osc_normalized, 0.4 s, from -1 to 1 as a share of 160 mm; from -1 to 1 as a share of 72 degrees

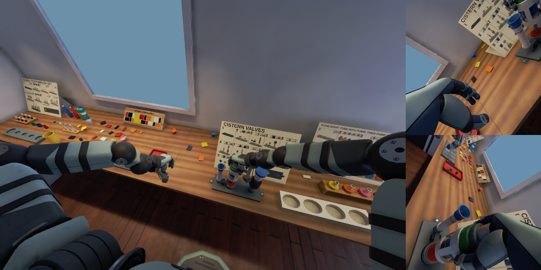R 518 -28 183, 0 0 -100, 61 79 0, 49, tips 13 9 104, 18 71 105, 3 71 105, -10 64 102. L 420 275 193, 0 0 -100, -100 8 0, 28, tips 13 -19 105, 20 -59 105, 5 -60 105, -8 -34 55. Base. Head 16 44. Camera 134 25 753, 69 20 -70, 28 -96 0

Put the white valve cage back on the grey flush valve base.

[-0.002, -0.002, -0.065, 0.000, 0.000, 0.000, 0.17, -0.001, 0.003, 0.001, -0.002, -0.005, 0.001, 0.000, 0.001, 0.001, 0.000, 0.000, 0.000, 0.000, 0.000, 0.000, 0.000, 0.000, 0.000, 0.32, 0.000, 0.000, 0.000, 0.000, 0.000, 0.000, 0.000, 0.000, 0.000, 0.000, 0.000, 0.000, 0.000, 0.000, 0.000, 0.000, 0.000]
